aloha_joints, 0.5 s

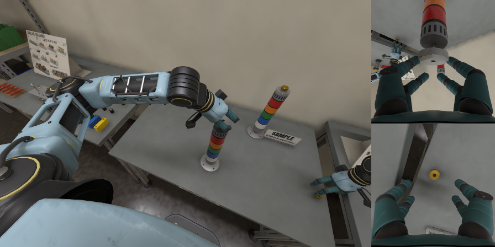R joints 81 52 -119 58 106 -56 -114, 515 -454 74, 1 0 -100, -46 89 -1, 80, tips 19 -48 131, 19 48 131, -19 48 131, -19 -48 131. L joints 74 49 -70 131 60 -68 -50, 460 31 363, 50 -47 -72, 68 74 -1, 48, tips 18 32 131, 19 -32 131, -19 -16 128, -19 16 128. Torso joints 754. Base. Camera 124 30 709, 57 26 -78, 41 -91 0
[1.297, 0.849, -1.223, 2.282, 1.056, -1.178, -0.868, 0.43, 0.018, 0.032, 0.131, 0.019, -0.032, 0.131, -0.019, -0.016, 0.128, -0.019, 0.016, 0.128, 1.410, 0.912, -2.081, 1.018, 1.842, -0.973, -1.995, 0.72, 0.019, -0.048, 0.131, 0.019, 0.048, 0.131, -0.019, 0.048, 0.131, -0.019, -0.048, 0.131, 0.754, 0.000, 0.000, 0.000]

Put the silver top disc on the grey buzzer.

[1.279, 0.853, -1.235, 2.289, 1.030, -1.167, -0.863, 0.30, 0.018, 0.023, 0.129, 0.019, -0.017, 0.128, -0.019, -0.017, 0.128, -0.019, 0.016, 0.128, 1.410, 0.912, -2.081, 1.019, 1.842, -0.973, -1.995, 0.71, 0.019, -0.048, 0.131, 0.019, 0.048, 0.131, -0.019, 0.048, 0.132, -0.019, -0.047, 0.131, 0.754, 0.000, 0.000, 0.000]
